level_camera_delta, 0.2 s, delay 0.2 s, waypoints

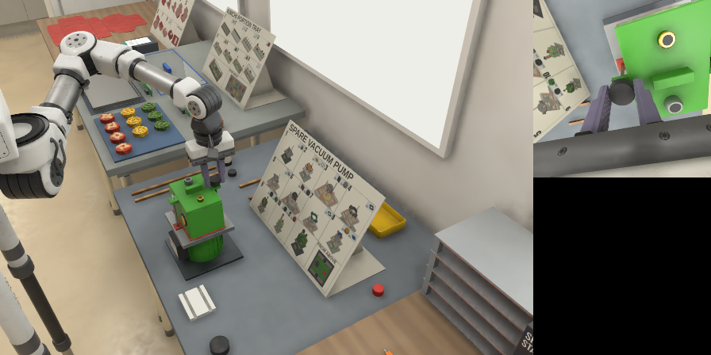R -158 724 962, 1 100 0, -90 1 -43, 29. Base. Camera 953, -2 60 80, 100 3 0

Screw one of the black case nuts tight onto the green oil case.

R499500500500589501471 B500500500
